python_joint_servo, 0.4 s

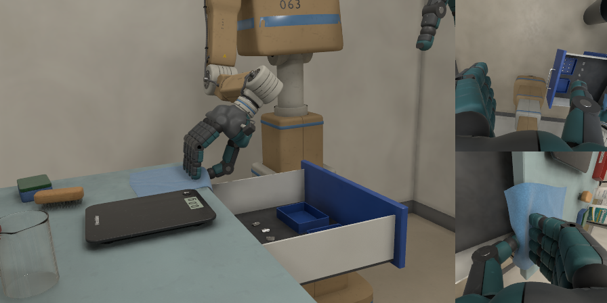R joints 8 10 90 -35 -96 87, 433 -488 869, 0 -71 -70, 0 -70 71, 8, tips 0 -27 181, 43 6 184, 14 6 184, -14 6 184, -43 6 184. L joints 78 -1 37 11 -108 120, 690 31 1146, 4 3 -100, 13 -99 -2, 156, tips 0 97 180, 43 -93 183, 14 -93 183, -14 -93 183, -43 -93 183. Torso joints 650. Camera 1357 -710 1144, -92 30 -25, 33 94 -6
right.servo_j([0.132, 0.182, 1.565, -0.612, -1.681, 1.521])
right.gripper.move(0.008)
right.move_thumb(0.000, -0.027, 0.181)
right.move_index(0.043, 0.006, 0.184)
right.move_middle(0.014, 0.006, 0.184)
right.move_ring(-0.014, 0.006, 0.184)
right.move_little(-0.043, 0.006, 0.184)
left.servo_j([1.355, -0.021, 0.653, 0.187, -1.883, 2.089])
left.gripper.move(0.156)
left.move_thumb(0.000, 0.097, 0.180)
left.move_index(0.043, -0.093, 0.183)
left.move_middle(0.014, -0.093, 0.183)
left.move_ring(-0.014, -0.093, 0.183)
left.move_little(-0.043, -0.093, 0.183)
torso.move(0.650)

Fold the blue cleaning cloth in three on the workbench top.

right.servo_j([0.133, 0.181, 1.566, -0.613, -1.682, 1.521])
right.gripper.move(0.000)
right.move_thumb(0.000, -0.020, 0.179)
right.move_index(0.043, 0.001, 0.183)
right.move_middle(0.014, 0.001, 0.183)
right.move_ring(-0.014, 0.001, 0.183)
right.move_little(-0.043, 0.001, 0.183)
left.servo_j([1.355, -0.021, 0.652, 0.187, -1.882, 2.089])
